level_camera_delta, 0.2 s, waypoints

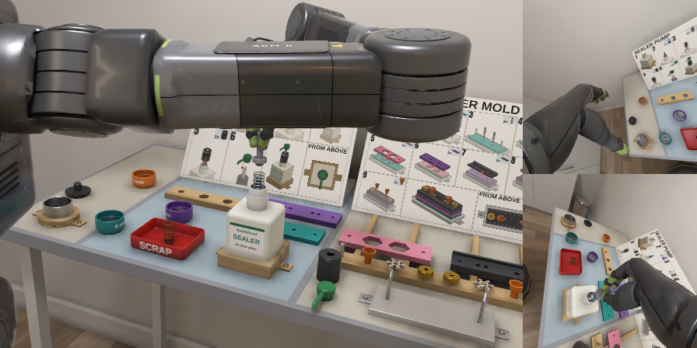R 12 279 879, 0 100 0, -56 0 83, 2, tips 16 37 124, 24 52 125, 6 55 125, -10 43 56, -22 42 51. L -312 45 1026, 0 100 0, -2 0 -100, 96, tips 15 12 123, 21 -106 124, 4 -106 125, -13 -107 122, -28 -104 102. Camera 516, 2 36 93, 100 -5 0

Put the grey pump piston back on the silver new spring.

R500501499500500500498t501511496i498494498m500493497r500500500l500500500 L500500501500500500500
